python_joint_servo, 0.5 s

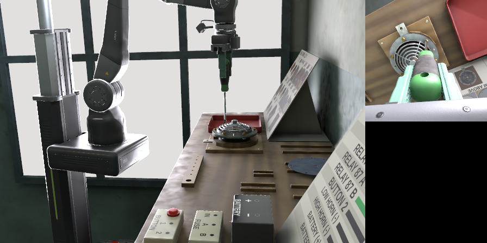R joints -7 22 79 0 79 -166, 524 -6 224, 0 0 -100, 12 99 0, 31. Torso joints 424. Base. Camera 893 -1253 378, -38 90 -23, 92 38 -4
arm.servo_j([-0.129, 0.381, 1.373, -0.001, 1.385, -2.896])
arm.gripper.move(0.031)
torso.move(0.424)
base.move(0.000, 0.000, 0.000)

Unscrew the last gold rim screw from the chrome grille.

arm.servo_j([-0.128, 0.376, 1.363, -0.001, 1.402, -2.599])
arm.gripper.move(0.021)
